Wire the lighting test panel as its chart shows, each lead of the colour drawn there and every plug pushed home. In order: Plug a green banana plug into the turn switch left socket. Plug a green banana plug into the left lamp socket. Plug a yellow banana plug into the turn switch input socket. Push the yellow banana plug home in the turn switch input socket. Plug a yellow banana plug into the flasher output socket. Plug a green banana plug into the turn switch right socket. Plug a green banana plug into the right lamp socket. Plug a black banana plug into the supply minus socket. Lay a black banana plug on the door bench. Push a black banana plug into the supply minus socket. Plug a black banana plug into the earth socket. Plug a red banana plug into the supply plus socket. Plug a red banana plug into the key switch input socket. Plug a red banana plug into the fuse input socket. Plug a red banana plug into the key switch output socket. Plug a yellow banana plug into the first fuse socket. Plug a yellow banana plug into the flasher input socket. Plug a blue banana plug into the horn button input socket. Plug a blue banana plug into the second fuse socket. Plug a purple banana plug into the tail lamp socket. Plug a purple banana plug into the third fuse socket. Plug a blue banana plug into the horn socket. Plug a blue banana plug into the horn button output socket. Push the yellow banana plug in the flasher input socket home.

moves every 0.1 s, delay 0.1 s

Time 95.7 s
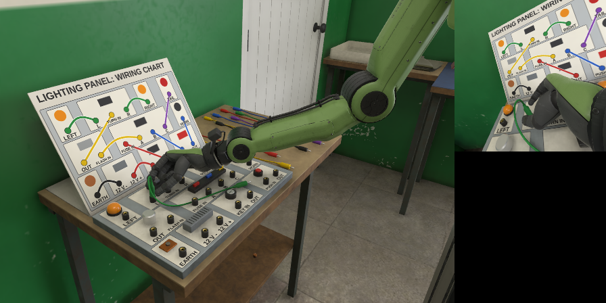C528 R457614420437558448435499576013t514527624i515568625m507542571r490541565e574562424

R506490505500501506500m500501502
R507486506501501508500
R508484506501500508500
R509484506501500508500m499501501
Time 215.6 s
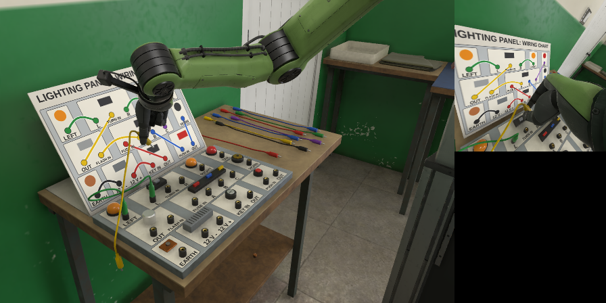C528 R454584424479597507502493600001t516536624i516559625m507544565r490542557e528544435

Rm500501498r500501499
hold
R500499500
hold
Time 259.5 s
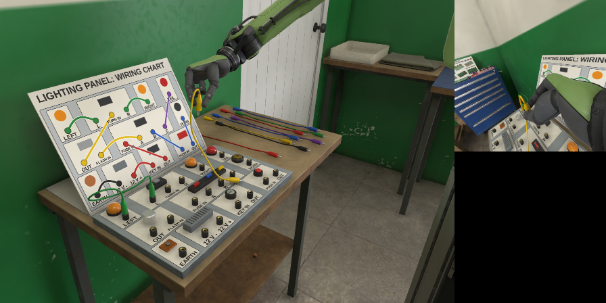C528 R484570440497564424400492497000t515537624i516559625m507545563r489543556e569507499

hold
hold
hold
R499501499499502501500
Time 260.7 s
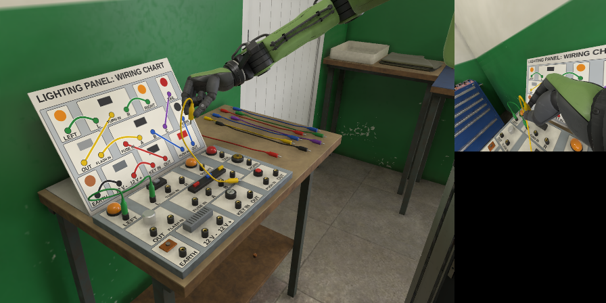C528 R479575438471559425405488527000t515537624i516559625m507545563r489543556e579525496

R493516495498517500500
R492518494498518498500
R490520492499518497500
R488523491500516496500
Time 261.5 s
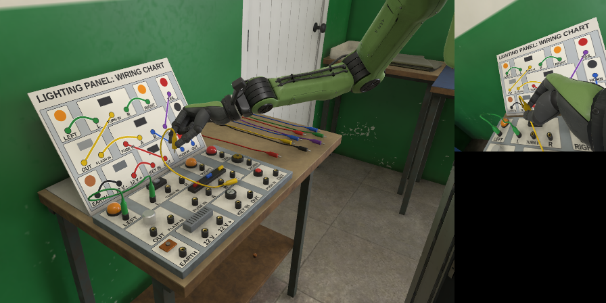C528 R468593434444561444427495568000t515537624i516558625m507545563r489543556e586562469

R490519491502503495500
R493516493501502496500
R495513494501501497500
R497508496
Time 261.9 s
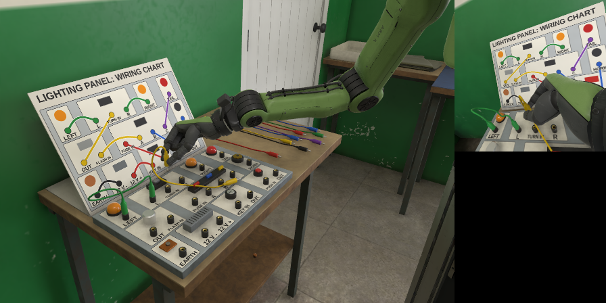C528 R464602430446566448431499572000t515537624i516558625m507545563r489543556e582569457

R498504498501500499500
hold
hold
hold
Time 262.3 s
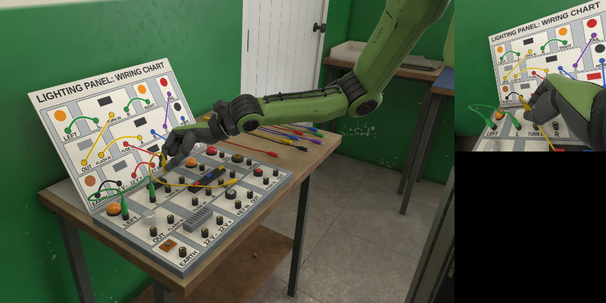C528 R463604429447568449431500572000t515537624i516558625m507545563r489543556e580570454

R502499498499500501500
R503499497498500501500
R506498494497499502500
R508497490496498503500
R509498488497498502500
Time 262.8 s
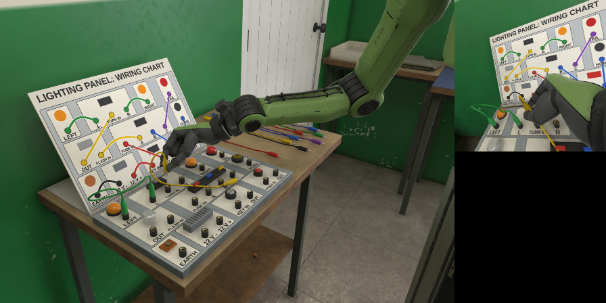C528 R464604428446565447430501572000t515537624i516558625m507545563r489543556e582570455

R508501488498498501500
R507506489499498500500
R506509490500497500500
R503511494
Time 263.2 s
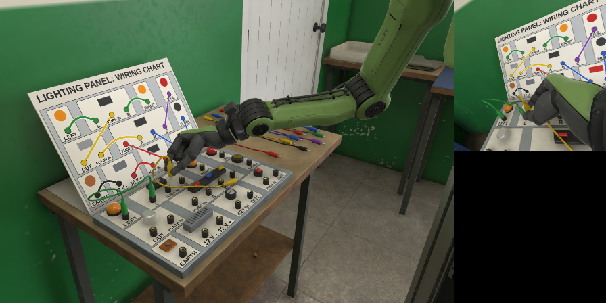C528 R468604423447563443428502569000t515537624i516558625m507545563r489543556e585572453

R501513498t503515495
R499510500
R499507501
hold
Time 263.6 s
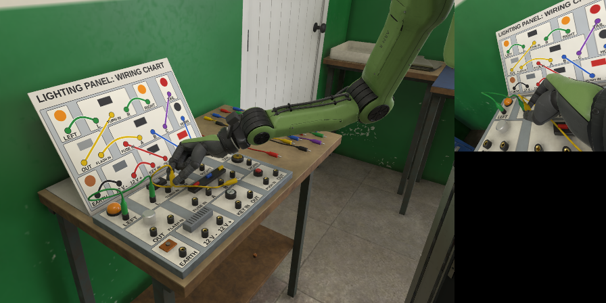C528 R468609421448563442427502568000t516536624i516558625m507545563r489543556e586573450

R500501501
hold
hold
R499500498
R499501495
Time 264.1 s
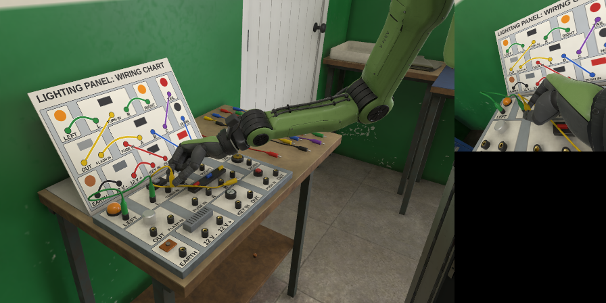C528 R468610422448563442427501568000t516536624i516558625m507545563r489543556e585573450

R499502492500499500500
R499503490
R499506491501499500500
R499509494501499500500
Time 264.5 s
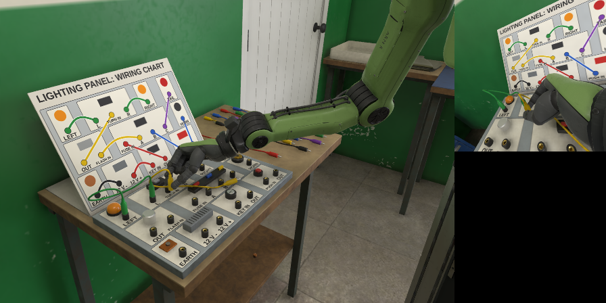C528 R468611419448563442426501567000t516536624i516558625m507545563r489543556e585574448

R499508497
R499505499
R499503501
R499500503
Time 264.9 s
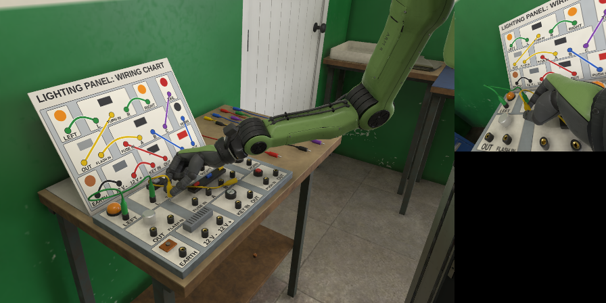C528 R467614417449563442425501567000t516536624i516558625m507545563r489543556e584575445

R498497507500501500500
R498496510
R498496511500502500500
R498496511
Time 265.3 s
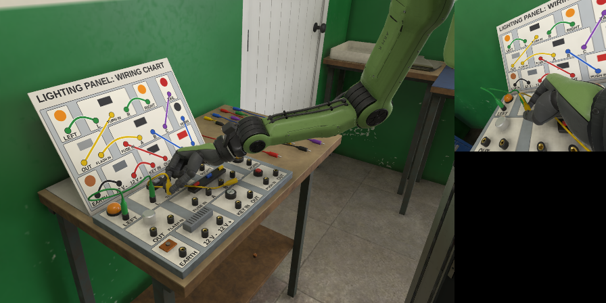C528 R466613420448563442426501567000t516536624i516558625m507545563r489543556e584574447

R498495510500502500500
R498495510t501516494
R496495511500502500500
R495497510500502500500
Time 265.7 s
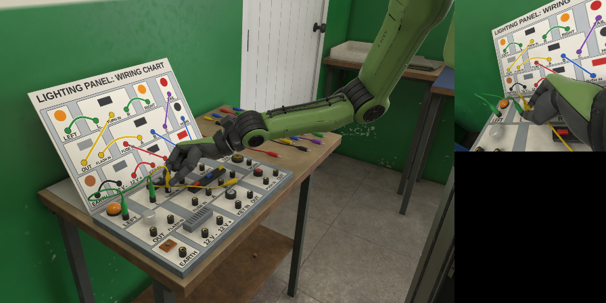C528 R466611424447563444428501569000t516536624i516558625m507545563r489543556e583573451

R495498509
R496499508500501500500
R497500506500501500500
R497500503
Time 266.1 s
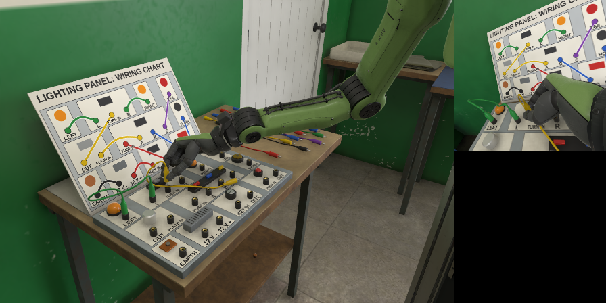C528 R464610428445563445429501571000t515537624i516558625m507545563r489543556e582571453

hold
hold
hold
hold
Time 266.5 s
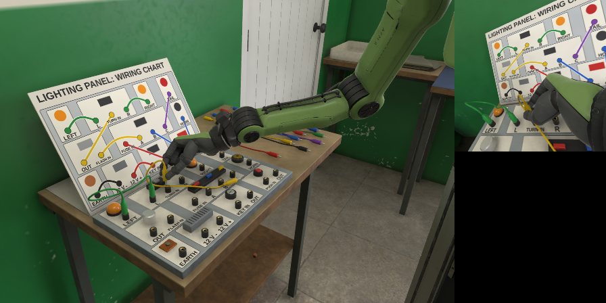C528 R463610429445563445430501571000t515537624i516558625m507545563r489543556e581571453

hold
hold
R500500503
R500499506
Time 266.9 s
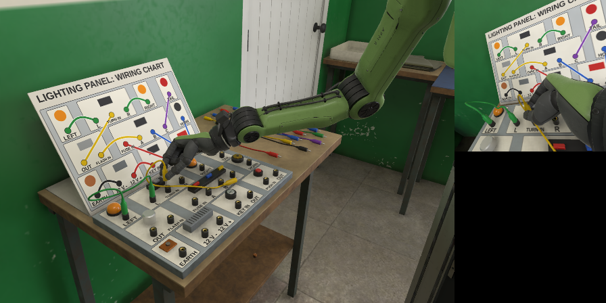C528 R463610429445563445430501571000t515537624i516558625m507545563r489543556e581571453

R500498510501501500500
R500498513
R501499515501501500500
R502500515
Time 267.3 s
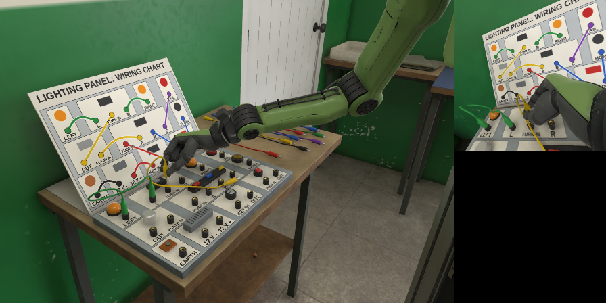C528 R463610433444563446431500572000t515537624i516558625m507545563r489543556e581570456

R502500515500501500500
R502502514500501500500
R502506511
R502510508
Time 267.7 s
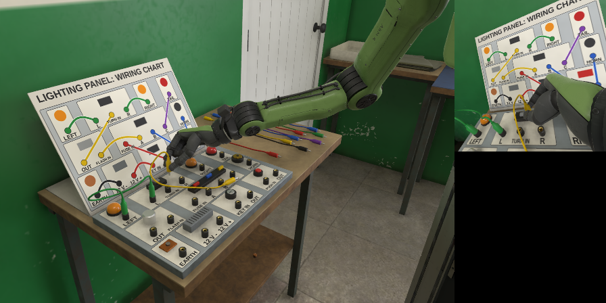C528 R464610440444564447432500573000t515537624i516558625m507545563r489543556e582568460

R501509504
R501506500
R500503499
hold
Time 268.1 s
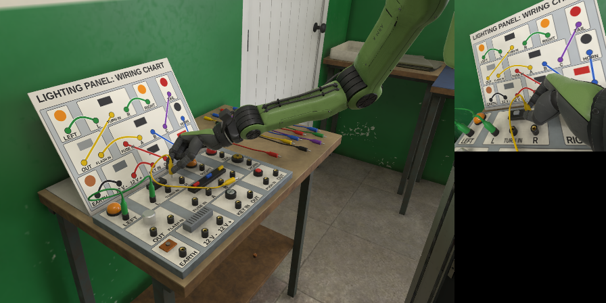C528 R465614442444564447432500573000t515537624i516558625m507545563r489543556e582568460

hold
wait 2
R500497499
R500493498
R500486497
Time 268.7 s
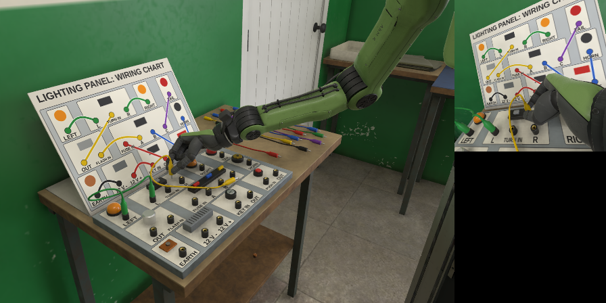C528 R465614441444564447432500573000t515537624i516558625m507545563r489543556e582568460

R500482496
R500480494
R500480492
R499481491500500500500
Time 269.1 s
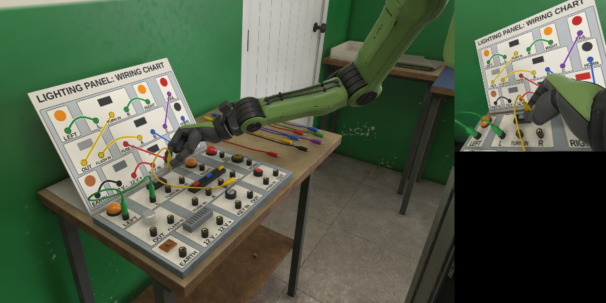C528 R464607440443564448432500573000t515537624i516558625m507545563r489543556e582566462

R498482490
R498483488500500500500
R499484486
R501487484
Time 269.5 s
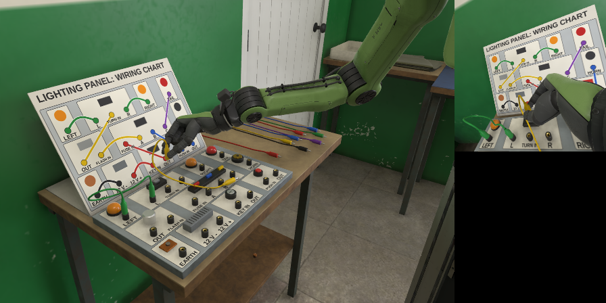C528 R464599436443564448432499574000t515537624i516558625m507545563r489543556e582566463

R503491482500498500500
R505496481500497500500
R507500481500497500500
R507506483500497500500
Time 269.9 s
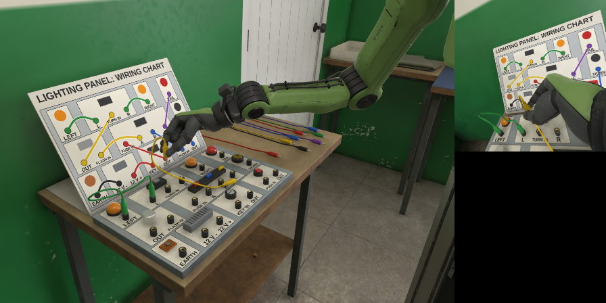C528 R465595428444564447431499572000t515537624i516558625m507545563r489543556e582568459

R507511485500496500500
R505516490
R503519496499498500500
R501520500
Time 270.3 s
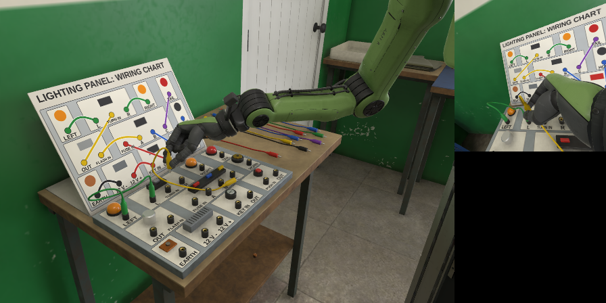C528 R467599422447564445428499569000t515537624i516558625m507545563r489543556e584571454

R501520502500499500500
R499517502
R499515502
R499511502
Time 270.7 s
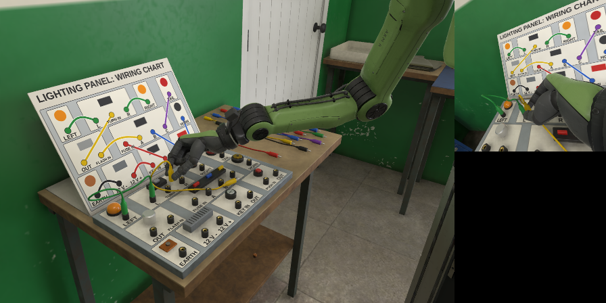C528 R468607422448564443426499568000t515537624i516558625m507545563r489543556e585572452

R499507501
hold
R500501500
hold
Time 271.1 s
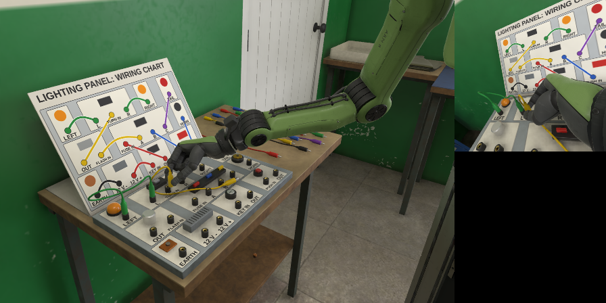C528 R467610423448564443426500568000t515537624i516558625m507545563r489543556e584573451

hold
hold
hold
R499500501t502518493i503481492
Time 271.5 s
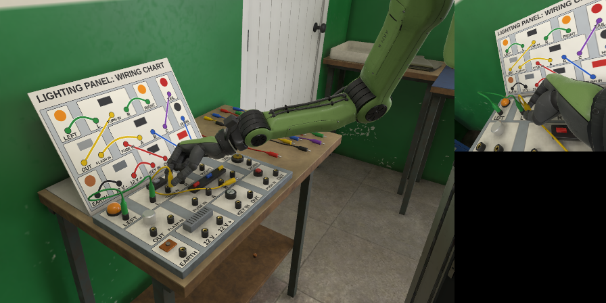C528 R467611423448564443426500568000t515537624i516558625m507545563r489543556e585573451

R498500503t503522491i504477490
R497499506500501500500t503523490
R496499508t503524490i505476489
R496500508500501500500
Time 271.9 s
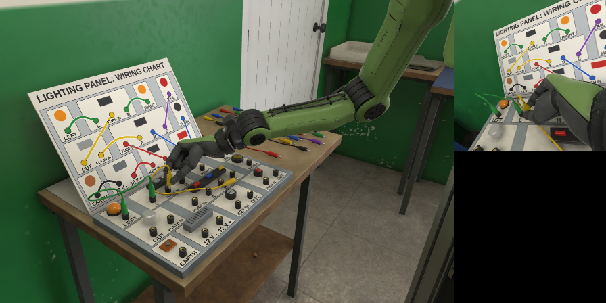C528 R466610425447564444427500568000t515537624i518558625m507545563r489543556e584572451

R496501508500502500500
R496501507
R496501507
R497501505
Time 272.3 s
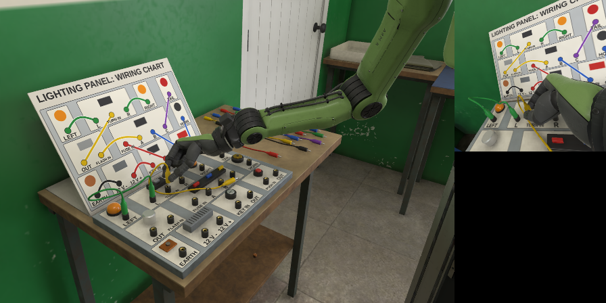C528 R465611428446564445428500570000t515537624i516558625m507545563r489543556e583572453

hold
R500500501
hold
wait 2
R499501500500501499500
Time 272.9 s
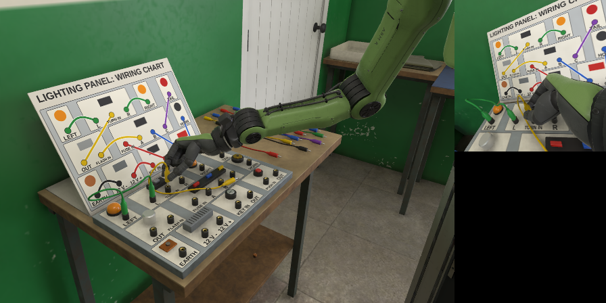C528 R464611429446564445429499570000t515537624i516558625m507545563r489543556e582571453

R499502500
R499504500499501499500
R499505500
R500505500
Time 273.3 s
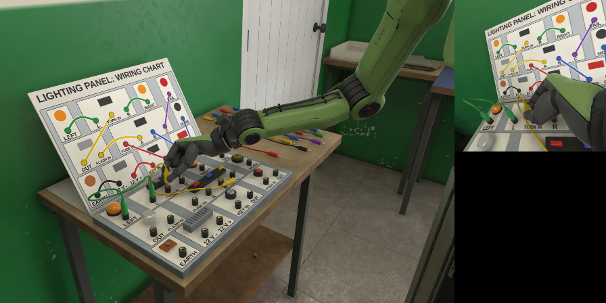C528 R464612429446564445430501571000t515537624i516558625m507545563r489543556e581571453

R500506500
R500507500
R500507500
R501507500
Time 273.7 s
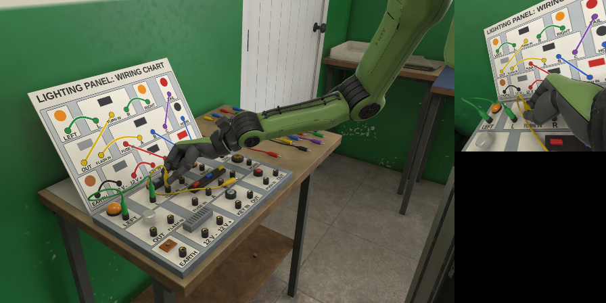C528 R464614429446564445429501571000t516537624i516558625m507545563r489543556e581572452

R501509500
R501510500500500499500
R501511501
R501509500
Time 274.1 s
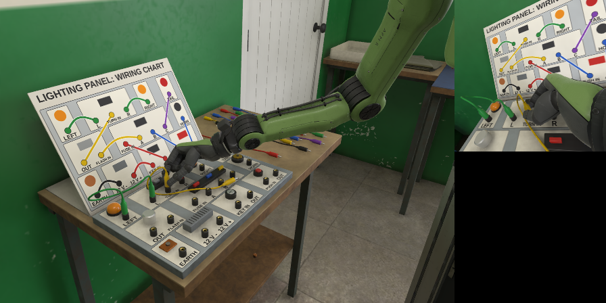C528 R464615429446563445429501570000t516537624i516558625m507545563r489543556e581572451

R501509500
hold
hold
R501507500
R501506500
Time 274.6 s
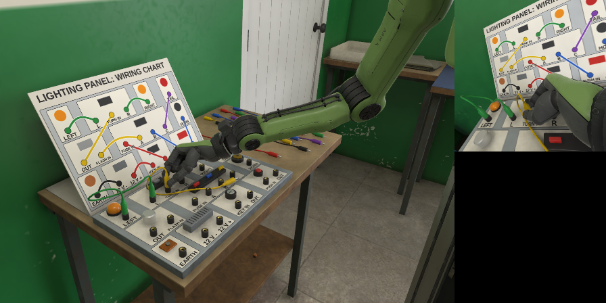C528 R464616429445563445429500570000t517537624i516558625m507545563r489543556e581572451

R501504500
R501502500
R501501500
hold
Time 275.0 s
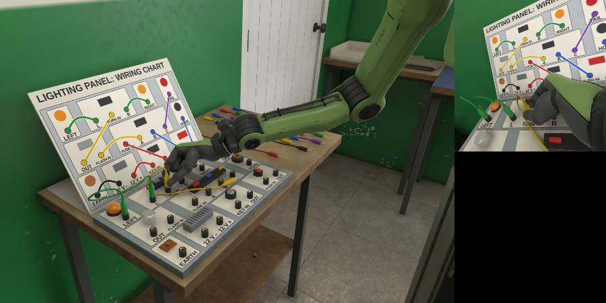C528 R464615429446563445429501571000t516537624i516558625m507545563r489543556e581572451

R501501499
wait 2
Rt501512496i502488496
Rt501500500i500500501
Rt500498500i500501500
Rt500497500i500502500
R500501500t500496500i500502499
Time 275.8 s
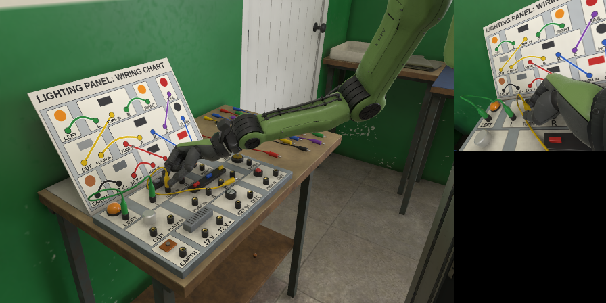C528 R464615429446564445429501571002t516535624i516560626m507545563r489543556e581572451

Rt499494500i499505499m500500502r500499502
Ri499505500m500497504r500499505
Ri499503500m500499505r500499505
Rm500498505r500499505
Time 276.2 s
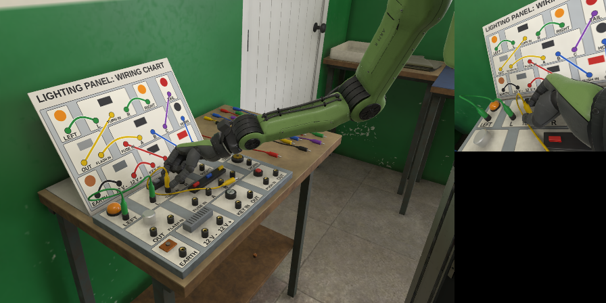C528 R464616429446564445429501571010t516530624i515565625m507544565r490543558e581572451

Ri500499500m499500506r500499505
Rr500498504
Rm499501504
Rm500500502r500499501
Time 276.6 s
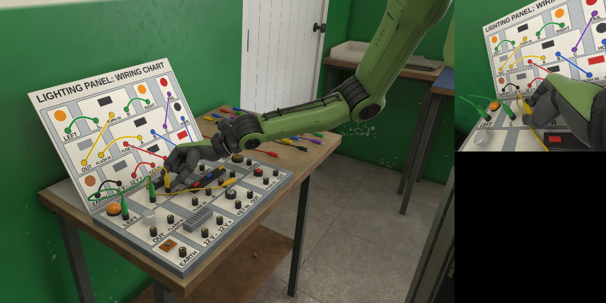C528 R464616429446564445429501571010t515529624i515566625m506543571r490541565e581572451

Rm500500502
Rm500501502
R500499500m500501501
R501496502501499501500
R503491505502498502500
R505485508503496504500
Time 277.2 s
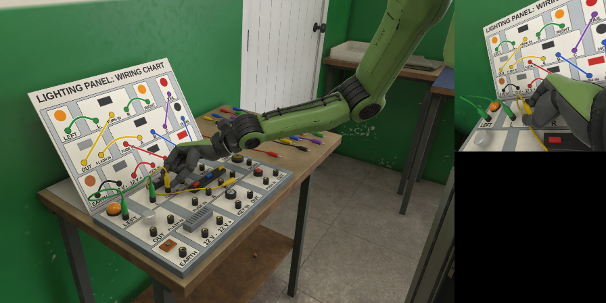C528 R464615430446564445429500570011t515529624i515565625m506544574r490540565e581572452

R508478510505495505500
R511471511508493505500
R514472512511494501500
R517480515513497495500
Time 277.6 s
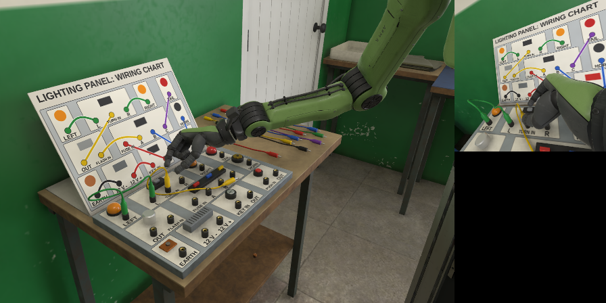C528 R467606434446565446424491564011t515529624i515565625m506544574r490540565e585567461

R520488517514500491500
R522494519515502489500
R523497520515503488500
R524500520514504488500
